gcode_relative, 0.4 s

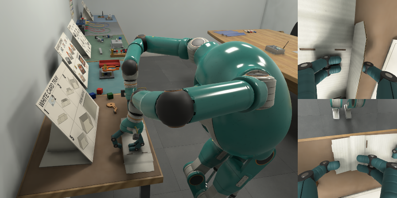R 426 -120 36, 0 20 -98, 4 98 20, 35, tips 0 -25 128, 12 28 131, -12 28 130. L 480 70 7, 27 -2 -96, 96 1 27, 26, tips 0 22 129, 12 -21 130, -12 -21 131. Base. Camera 540 809 629, -18 -86 -47, -98 20 2

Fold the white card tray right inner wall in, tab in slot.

T1 G91 G1 X-0.1 Y-11.3 Z-32.2 A-4.9 B0.0 C0.0 S39.2
T1 M100 (thumb) 0.0 -4.0 0.1
T2 G91 G1 X0.0 Y0.0 Z0.0 A0.0 B0.0 C0.0 S29.7
T2 M100 (index) 0.0 -0.4 1.0
